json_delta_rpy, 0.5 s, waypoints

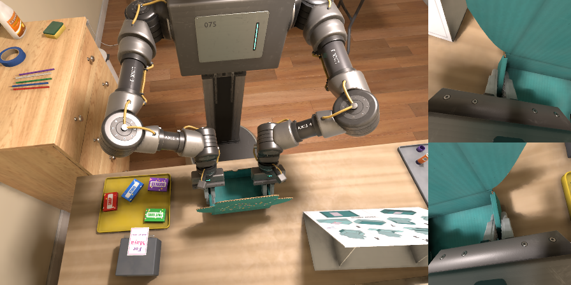R 523 -113 880, 54 2 -84, 3 -100 0, 9. L 531 97 875, 57 1 -82, 2 -100 1, 11. Base. Camera 793 -97 1775, -49 2 -87, 9 100 -3

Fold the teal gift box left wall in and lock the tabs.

{"right": {"position": {"x": -0.6, "y": 0.6, "z": 0.4}, "rotation": {"roll": 0.6, "pitch": 0.0, "yaw": 0.0}, "grip": 0.05}, "left": {"position": {"x": 0.2, "y": 0.0, "z": -22.1}, "rotation": {"roll": 0.1, "pitch": -1.7, "yaw": 0.4}, "grip": 0.08}, "base": {"forward": 0.1, "left": 0.0, "turn_left": 0.0}}
